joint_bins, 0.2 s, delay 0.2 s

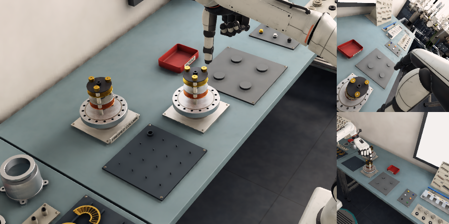R joints 1 3 76 -79 121 39, 534 -138 271, 0 0 -100, 3 -100 0, 88, tips 22 -7 177, 21 141 178, 9 62 105, -14 57 94, -30 56 84. Torso joints 335. Base. Camera 3 968 1079, 41 -63 -66, -86 -51 -5

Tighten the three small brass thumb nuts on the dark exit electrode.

128 128 128 128 128 128 185 128 128 128 128 128 128 128 128 128 128 128 128 128 128 128 128 128 128 128
